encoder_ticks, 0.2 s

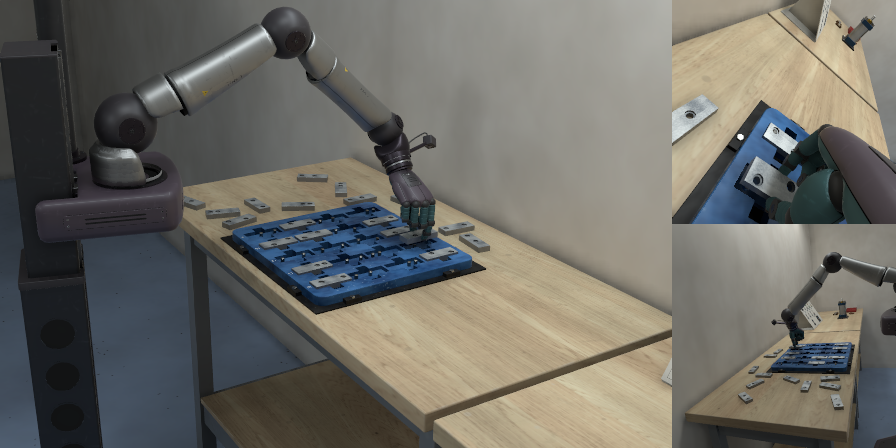R joints -8 65 12 68 -57 61 123, 663 40 46, 0 0 -100, 27 -96 0, 12, tips 16 28 124, 16 65 125, 7 43 70, -9 40 63, -19 34 62. Torso joints 761. Base. Camera -11 -1737 810, 25 90 -37, 96 -26 0
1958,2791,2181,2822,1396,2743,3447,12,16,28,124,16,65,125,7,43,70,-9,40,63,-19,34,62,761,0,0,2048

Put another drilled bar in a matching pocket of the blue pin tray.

1955,2802,2179,2810,1401,2750,3454,1,20,68,104,23,23,101,7,43,70,-10,40,63,-17,35,62,761,0,0,2048
